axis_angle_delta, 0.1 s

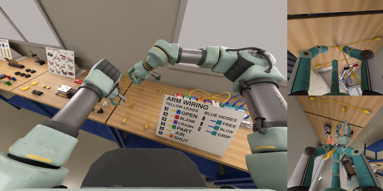R 567 56 351, 40 50 -77, -78 63 0, 6, tips 0 -16 146, 6 7 143, -5 7 142. L 612 182 101, 13 -41 -91, 98 18 5, 45, tips 0 31 146, 26 -15 147, -26 -15 147. Base. Head 0 46. Camera 109 0 684, 69 0 -72, 0 -100 0

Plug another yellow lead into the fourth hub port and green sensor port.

right position: 0.0 0.0 0.0; gripper: 0.7; thumb: 0.0 2.2 -1.2; index: -1.8 -1.4 -1.4; middle: 1.8 -1.4 -1.5
left position: 1.0 -3.7 -2.9; rotation: -0.24 0.43 0.87 8.4; index: 0.0 0.0 0.0; middle: 0.0 0.0 0.0
base: 0.0 0.0 0.0
